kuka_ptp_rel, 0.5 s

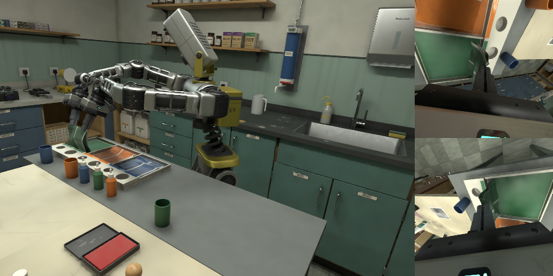R joints 107 25 -117 66 -54 56 78, 606 -105 120, 21 39 -89, -71 -57 -42, 2. L joints 93 1 -89 73 66 -90 18, 548 -31 119, 43 12 -89, 71 57 42, 2. Torso joints 428. Base. Camera 380 1145 466, -30 -90 -31, -95 29 7

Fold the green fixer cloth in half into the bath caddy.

R: PTP_REL {A1 0.04, A2 8.63, A3 -1.78, A4 12.56, A5 -3.87, A6 -9.53, A7 1.62}
R: GRIP(0.0)
L: PTP_REL {A1 -1.23, A2 -3.44, A3 -3.79, A4 3.76, A5 -4.91, A6 -1.75, A7 6.95}
L: GRIP(0.0)
